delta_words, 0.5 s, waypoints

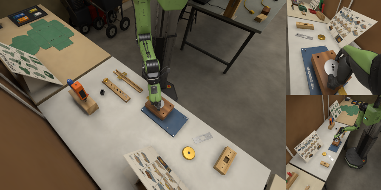R 95 723 411, 18 98 -1, -4 0 -100, 34, tips 16 13 111, 15 80 111, 6 44 65, -10 42 57. Base. Camera 806, 0 84 54, 100 -1 0

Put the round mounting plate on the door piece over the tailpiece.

R right 1 down 1 near 1 ccw 8 tipleft 6 close 14t500508499i501492499m500501498r500501499 B500500500
